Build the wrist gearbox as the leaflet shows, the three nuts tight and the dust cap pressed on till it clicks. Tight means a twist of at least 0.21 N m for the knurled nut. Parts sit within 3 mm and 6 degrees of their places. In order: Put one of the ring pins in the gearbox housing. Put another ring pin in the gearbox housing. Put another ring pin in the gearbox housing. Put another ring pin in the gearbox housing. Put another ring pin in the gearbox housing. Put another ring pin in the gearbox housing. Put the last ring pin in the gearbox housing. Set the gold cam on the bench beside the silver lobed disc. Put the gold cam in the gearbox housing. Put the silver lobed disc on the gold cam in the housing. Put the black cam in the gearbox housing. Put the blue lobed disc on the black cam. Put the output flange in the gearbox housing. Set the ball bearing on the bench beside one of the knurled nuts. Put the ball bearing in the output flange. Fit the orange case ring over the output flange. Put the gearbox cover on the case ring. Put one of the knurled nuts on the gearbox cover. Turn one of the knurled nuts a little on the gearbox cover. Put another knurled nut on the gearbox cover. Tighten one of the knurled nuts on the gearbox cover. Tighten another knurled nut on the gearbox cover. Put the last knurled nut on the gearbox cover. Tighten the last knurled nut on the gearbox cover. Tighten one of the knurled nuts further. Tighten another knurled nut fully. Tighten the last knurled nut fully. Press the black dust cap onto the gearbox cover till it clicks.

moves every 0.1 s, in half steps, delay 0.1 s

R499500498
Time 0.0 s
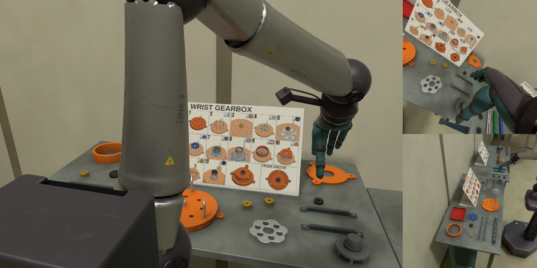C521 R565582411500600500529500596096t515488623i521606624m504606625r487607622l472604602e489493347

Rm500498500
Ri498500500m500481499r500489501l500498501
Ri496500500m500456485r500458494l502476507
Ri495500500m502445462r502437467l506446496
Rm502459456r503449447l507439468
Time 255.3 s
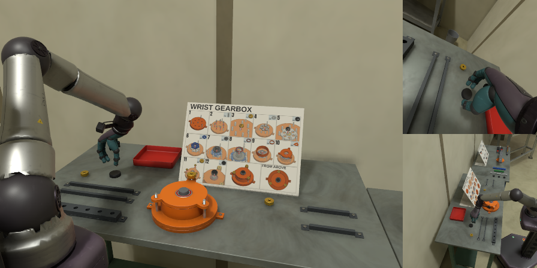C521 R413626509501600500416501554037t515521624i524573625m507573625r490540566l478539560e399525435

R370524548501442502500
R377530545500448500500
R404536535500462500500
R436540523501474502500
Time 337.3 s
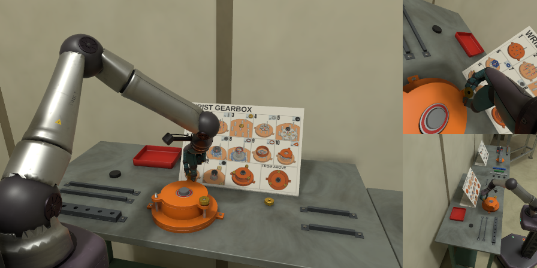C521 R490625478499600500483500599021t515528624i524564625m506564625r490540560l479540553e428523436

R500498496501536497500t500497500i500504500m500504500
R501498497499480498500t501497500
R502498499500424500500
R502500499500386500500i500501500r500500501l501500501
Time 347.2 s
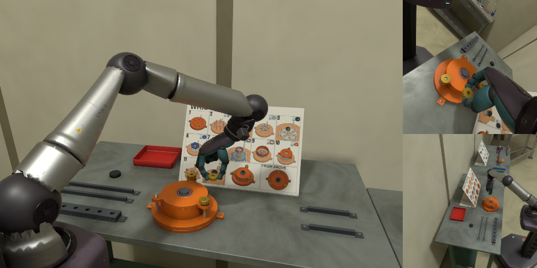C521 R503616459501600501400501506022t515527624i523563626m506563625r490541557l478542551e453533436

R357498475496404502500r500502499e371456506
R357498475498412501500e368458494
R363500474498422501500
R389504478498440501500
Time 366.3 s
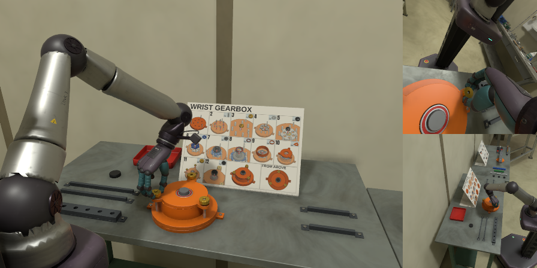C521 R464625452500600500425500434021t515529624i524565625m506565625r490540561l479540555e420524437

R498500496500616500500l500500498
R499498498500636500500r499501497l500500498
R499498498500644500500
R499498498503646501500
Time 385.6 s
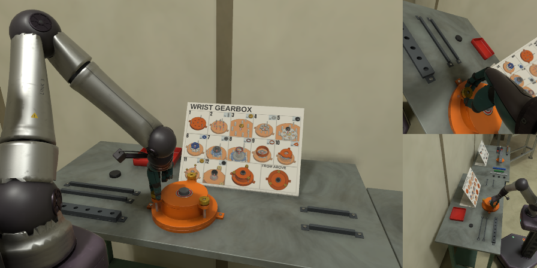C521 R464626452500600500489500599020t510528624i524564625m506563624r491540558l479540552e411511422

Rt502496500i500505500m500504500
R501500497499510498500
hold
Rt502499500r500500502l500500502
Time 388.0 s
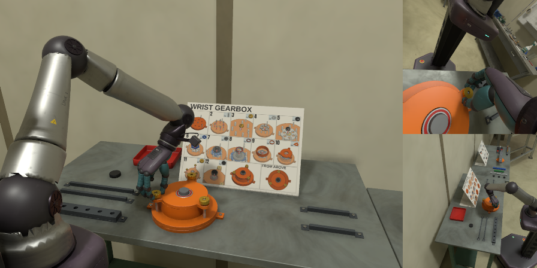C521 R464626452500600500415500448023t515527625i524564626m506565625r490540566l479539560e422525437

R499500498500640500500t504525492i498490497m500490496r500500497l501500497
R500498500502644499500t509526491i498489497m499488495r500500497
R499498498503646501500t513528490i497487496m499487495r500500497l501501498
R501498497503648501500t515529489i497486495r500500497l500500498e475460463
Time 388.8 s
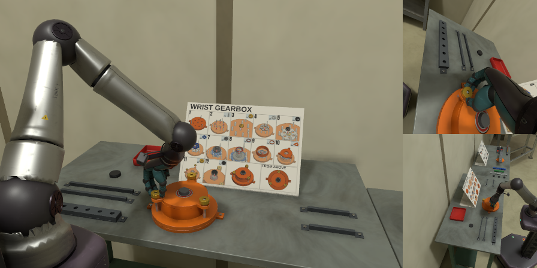C521 R464626453500600500443500582016t507531623i525564625m506562624r490540559l479540554e419515428

R495498494500612500500t500500499i499500500m499500500r500500501l500500501e422470450
R495498494500580500500t500498500i500502500m500502500e439480462
Rt502495500i500504500m500504500
Rt505493501i500506500m500506500r500500502l500500502
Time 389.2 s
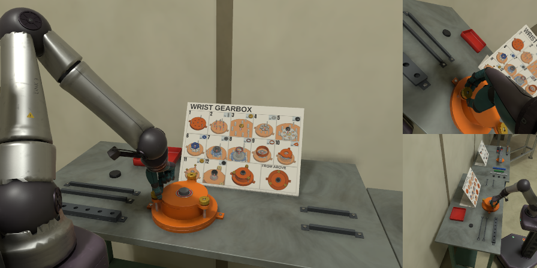C521 R464626452499600500507500600019t504530623i525565625m506563625r490540560l478540554e407510420

R499500498499506498500t508494501i499505500m500506500r500500503
Rt507497501i499502500m500506500r500500504
Rm500501501l500500502
Rr500500502
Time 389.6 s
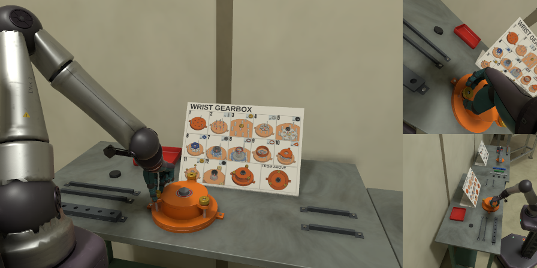C521 R464626452500600500515500599033t513523624i524571625m506572625r490540563l478540556e405509419

R501498497502496499500t501500500i500499500r500500502
R501498497502480499500r500500502l501500502
R501500497500458500500
R502500499500428500500
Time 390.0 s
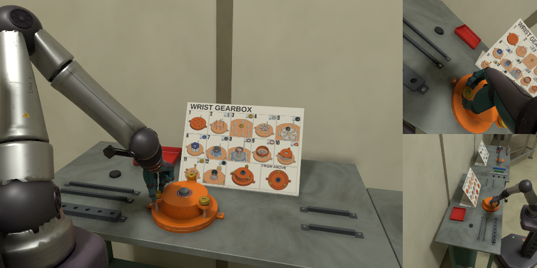C521 R464626452500600500512500599031t514523624i524570625m506570626r490540565l478540558e406509419

R502500499500402500500l500499501
R501498497501386502500e569536550
R500498496499380503500
R502498495499378503500
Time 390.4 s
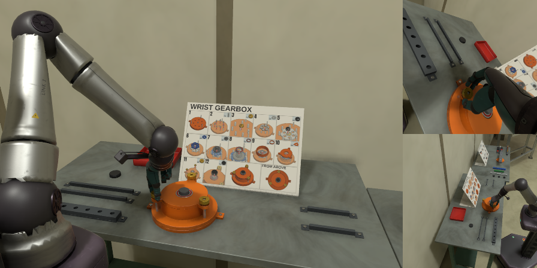C521 R464626452501600500457500590031t514523624i524570625m506570626r490540566l478539560e417514427

R500500496499376503500
R502500495501376502500
R500500496501380502500
R501498497500398500500
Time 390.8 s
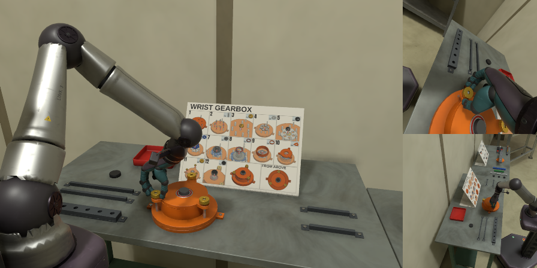C521 R464626452500600500412500548031t514523624i524570625m506570626r490540566l478539560e423519432

R501498497498418501500
R501498497498434501500
R501498497498448501500
R500498500500466500500
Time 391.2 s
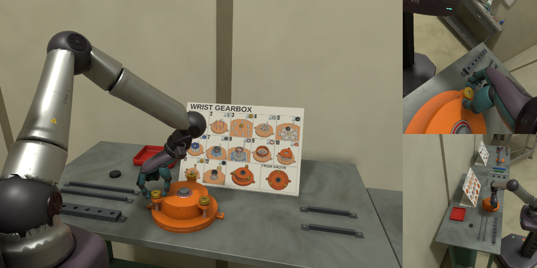C521 R464626452500600500400500493031t514523624i524570625m506570626r490540566l478539560e424523436

R500498500500482500500
hold
Rt501504500i500495500m500494500
hold
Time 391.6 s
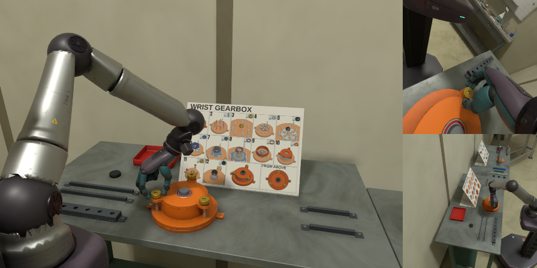C521 R464626452500600500402500482031t514523624i524570625m506570626r490540566l478539560e424524436

Rt500504500i500495500m500494499
Rt500501500i500494500m500499499
Rt501511497i499494498m500493497r500500499l501500499
Rt502524492i498489496m500488495r500500497l501500497
Rt503526491i498488496m500487495
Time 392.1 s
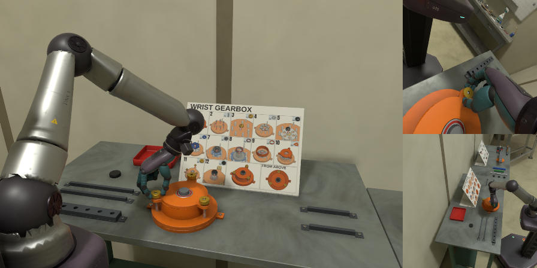C521 R464626452500600500402500482021t515528624i524564625m506564625r490540565l479539559e424524436

Rt502523492i498489496m499488495r500500497l501500497
Ri498488496r500500497l501500497
Rt503523492m499487495r500500497
Rt503524492r500500497l500500498
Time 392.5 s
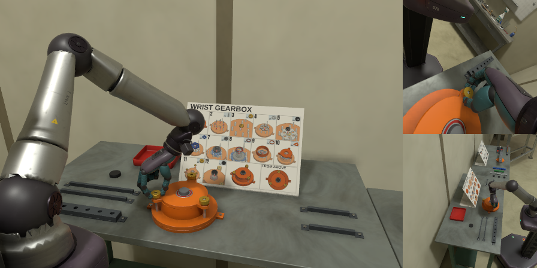C521 R464626452500600500402500482020t515529624i524564625m505564625r490540562l479539555e424524436

Ri497487496r500500497l500500498
Rt503525491m500487495
R501498497500508500500t503526490m500486494r500501498l500501498
R501498497500524500500t504530488i498485494m500485493
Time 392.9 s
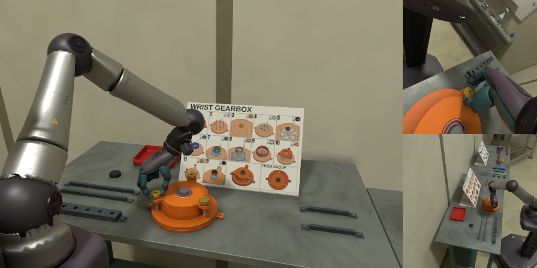C521 R464626452500600500402500482020t515528624i524564625m505564625r491540558l479539553e424524436

R501498497500536500500t504532487i497483494m500483493
R499498498500542500500t505532487i497483494r499501499l500501499e501496497
R499498498500542500500i497484494
R500498500500538500500t508532487m499482492r499501499l500501499
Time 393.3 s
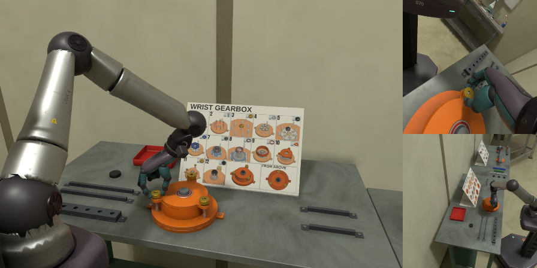C521 R464626452500600499400500504020t511529624i524563625m507565626r490541557l479541551e424523435

R500498500502532499500
R502498499502528499500t511533486r500502499l500501500
R502498499502522499500
R502498499500516500500
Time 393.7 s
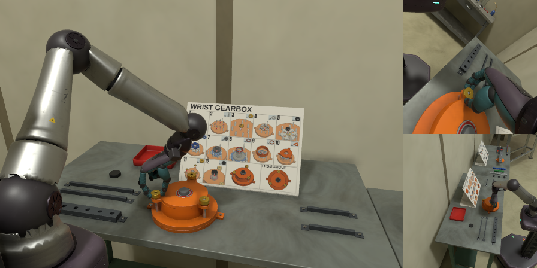C521 R464626452500600500402500519020t509529623i525562625m507565626r490542556l478542551e424522435

R502498499500512500500t514533486m498481491
R502498499500510500500
R502498499500510500500t516533486
R501498497500510500500
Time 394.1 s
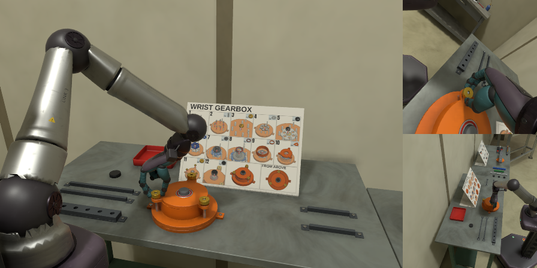C521 R464626452500600500403500525019t510529623i525563625m507564625r490543556l478542551e424521434

R500498496500512500500
R500498496500514500500
R499498494500518500500
R499498494500522500500t515533486i496483494m498484493
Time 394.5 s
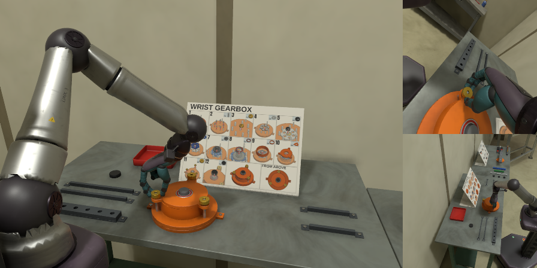C521 R464626452499600500405499532019t511529623i525563625m507563625r490543556l478542551e424521434

R499498494500520500500
R499500494500516500500t516534485
R501500497500512500500
R501500497500510500500
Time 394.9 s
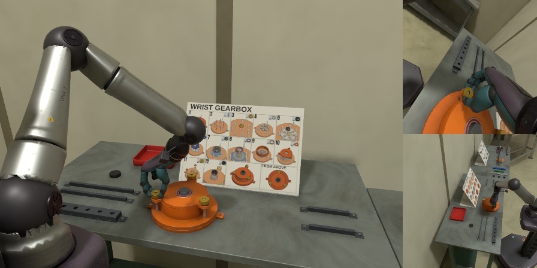C521 R464626452499600500409499541020t516529624i525563625m505564625r490543556l478542551e424520433

R501500497500508500500
R501500497500508500500t510533485
R501500497500500500500
hold
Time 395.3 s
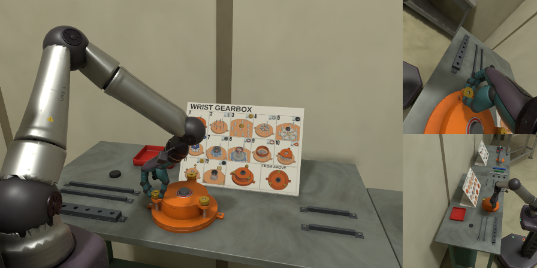C521 R464626452499600500410499543020t516529624i525563625m505564625r490543556l478542551e424520433

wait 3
Rt508530488i497484494m500485493
Rt504514496i498493498m500493497
Rt500499500i500501500m500501500
Rt500497500i500503500m500502500
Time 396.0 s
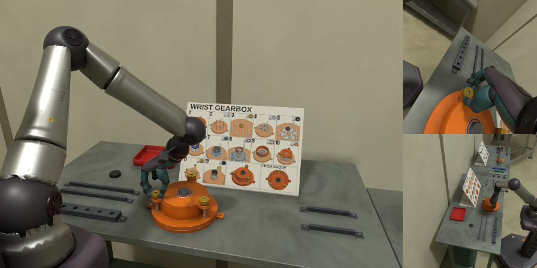C521 R464626452499600500409499542021t515528624i525564625m505565625r490543556l478542551e424520433

Rt501496500i500504500m500504500
Rt501493500i499507500m500507500r500499502l500499501
R499498498t500495500i499507500m501506500r500500504l501498505
Rt499497500i499504500m501503500r500499503l500499503
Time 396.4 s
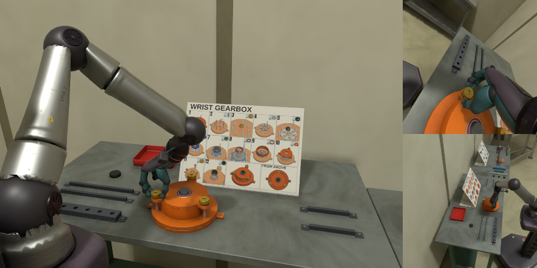C521 R464626452499600500409499542035t516522624i524571625m505572626r490542558l478541553e424520433

Rt499500500r500498506l501499505
Ri500499500r500498505l500499504
Rr500500503
Rr500500502l500499502
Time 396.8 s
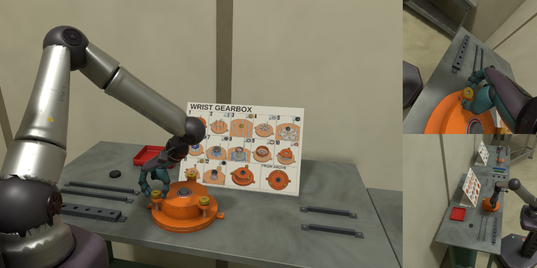C521 R464626452499600500409499543035t515521624i524572625m506572626r490541564l478539558e424520433

Rr500500502
Rl501500501
hold
R502492499500498500500
R504472500500494500500
R514454511500482500500
R538452535500456500500
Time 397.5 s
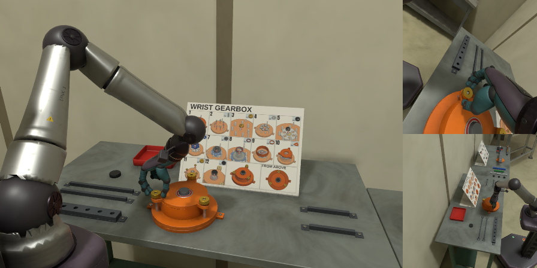C521 R464623452499600500409499541035t515521624i524572625m506572626r490541566l479539559e423518431

R560464560500428500500
R576480575500406500500
R579492578500396500500
R579498578500394500500
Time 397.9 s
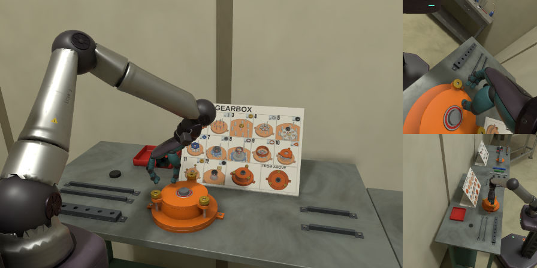C521 R472618460500600500400500509035t515521624i524572625m506572626r490541566l479539559e429524436

R576506575500396500500
R570520572500410500500
R558534559502430499500
R539540537502458499500
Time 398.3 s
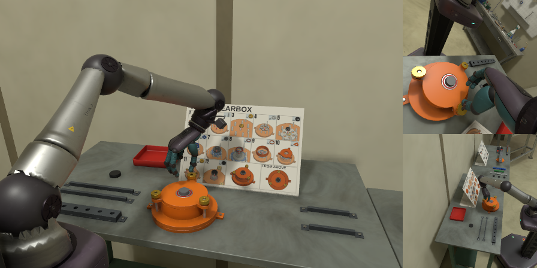C521 R486619475500600499415499447035t515521624i524572625m506572626r490541566l479539559e442542445

R518536516t500504500i500496500m500494499
R506524504502492499500
Ri500495500m500495500
Rt500503500i500495500m500496500
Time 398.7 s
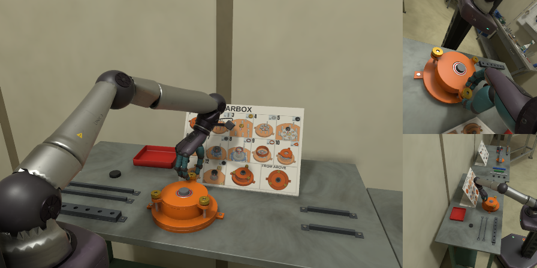C521 R490625478500600500423499436029t515524624i524569625m506568625r490541566l479539559e444547447

Rm500496500
Rt500503500i499500500m501500500
Rt500504499i499498499m500498499
Rt501511497i499494498m500494497r500500498l500500498
Rt501518495i499490497m499490496r500500497
Ri499490497l501500497
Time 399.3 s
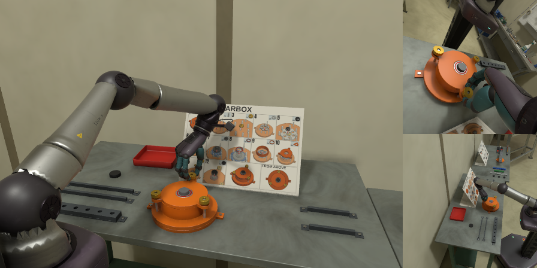C521 R490625478500600500423500436023t515527624i524566625m506565625r490541565l479539558e444547447

Ri499490497r500500497
Rt502517495r500500497l501501497
Rm500491497
Rr500500497l500500498
Rl500500498
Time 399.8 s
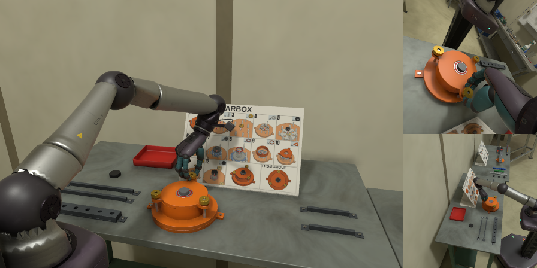C521 R490625478500600500423500436022t515528624i524565625m506565625r490541560l479540554e444547447

hold
R499498498500502500500t502518495m500490497r500501498l500501498
R499498498500518500500t502524492i498487496m499487495
R499498498500540500500t502525491r500501498
R501498497500576500500t503526491i497486496m499486494l500501499
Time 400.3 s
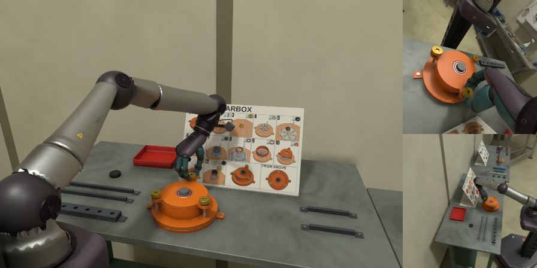C521 R490625478500600500418500442021t515528624i525564625m506564625r490541557l479541552e444547446

R499498498500608500500t503526491r499501499
R499498498500630500500
R499498498501640502500
R499498498503644501500
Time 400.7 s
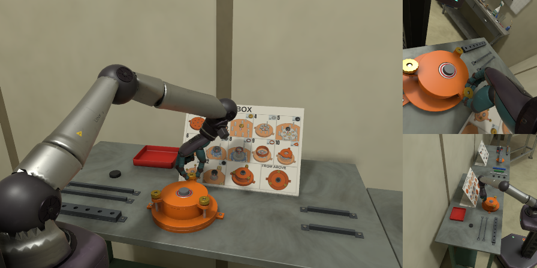C521 R490625478500600500400500495021t514528624i524564625m505564625r490542556l478541551e446543444

R499498498502646499500
R499498498502646499500
R499498498500646500500
R499498498500646500500
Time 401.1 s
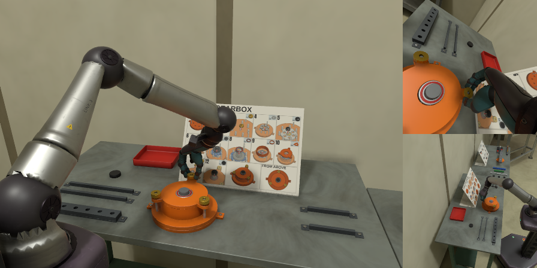C521 R490625478500600500430500571020t514528624i524564625m505563625r490542556l478541551e441532439

R499498498500646500500t503525491i498488496m500489495r500501499
R501498497502630499500t502511497i499495498m500495498
R501498497502604499500t500499500i500501500m500501500r500499500e415476486
R501498497502552499500t500498500i500503500m500502500r500499500
